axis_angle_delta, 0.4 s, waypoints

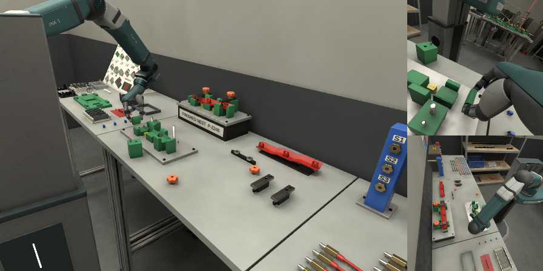R 239 -414 51, -34 -1 -94, -5 100 0, 17, tips 15 25 124, 15 68 125, 6 45 63. Base. Camera -754 -66 445, 74 -52 -42, -56 -83 3

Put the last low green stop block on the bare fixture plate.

position: -0.2 -0.1 -0.8; rotation: 0.09 -0.81 -0.59 0.4; gripper: 0.2; thumb: 0.1 1.7 -0.5; index: 0.2 -1.6 -0.4; middle: 0.0 0.0 0.0
base: 0.0 0.0 0.0
